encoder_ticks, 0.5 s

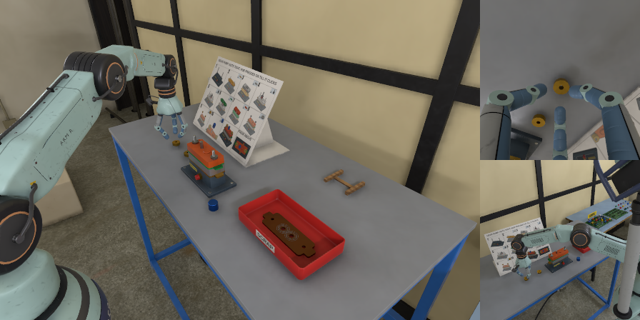R joints -51 59 45 -5 72 45, 426 534 52, 0 0 -100, 99 13 0, 35, tips 0 -30 146, 20 12 146, -20 12 145. Torso joints 307. Base. Camera 201 -495 568, 36 76 -53, 89 -45 -4
1467,2724,2561,1996,2867,2558,35,0,-30,146,20,12,146,-20,12,145,307,0,0,2048

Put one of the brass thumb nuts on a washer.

1467,2722,2567,1997,2861,2557,38,0,-27,147,24,14,146,-24,14,146,307,0,0,2048
